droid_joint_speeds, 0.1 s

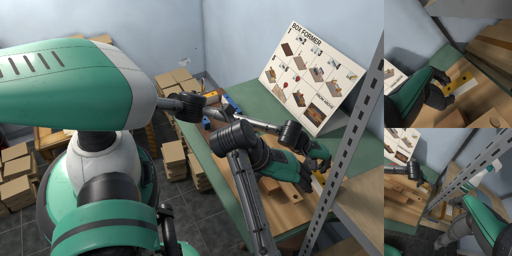R joints 83 45 -53 135 66 -111 75, 381 -104 1140, 0 0 -100, 100 0 0, 96, tips 15 -12 123, 21 106 124, 4 106 125, -13 107 122, -28 104 102. L joints 57 21 -58 81 24 -75 52, 610 69 885, 0 0 -100, -100 -5 0, 21, tips 15 -29 124, 24 -65 125, 6 -64 125, -10 -42 56, -22 -42 51. Torso joints 290. Base. Camera 165 -477 1743, 9 70 -71, 98 -20 -8

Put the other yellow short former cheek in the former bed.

[0.00, 0.00, 0.00, 0.00, 0.00, 0.00, 0.00, 0.00, 0.000, 0.000, 0.000, 0.000, 0.000, 0.000, 0.000, 0.000, 0.000, 0.000, 0.000, 0.000, 0.000, 0.000, 0.000, -0.11, 0.69, 0.28, 0.70, 0.69, 0.10, -0.73, 0.94, 0.000, -0.019, 0.000, -0.009, 0.012, -0.002, 0.004, 0.011, 0.000, 0.000, 0.000, 0.000, 0.000, 0.000, 0.000, 0.000, 0.000, 0.000, 0.00]
